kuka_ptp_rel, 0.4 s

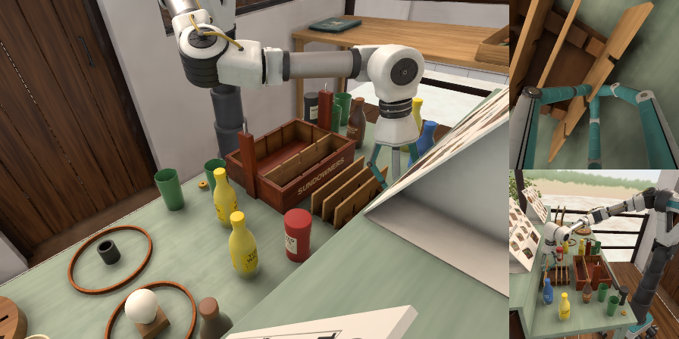R joints 54 40 -63 77 54 -79 52, 691 -345 72, 18 -6 -98, 92 -33 19, 0, tips 0 -9 198, 3 3 199, -4 3 199. Torso joints 494. Base. Camera 697 -929 566, -44 67 -60, 87 48 -9

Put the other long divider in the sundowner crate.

PTP_REL {A1 1.83, A2 1.27, A3 -0.29, A4 2.59, A5 1.42, A6 -2.22, A7 1.01}
GRIP(53.3)
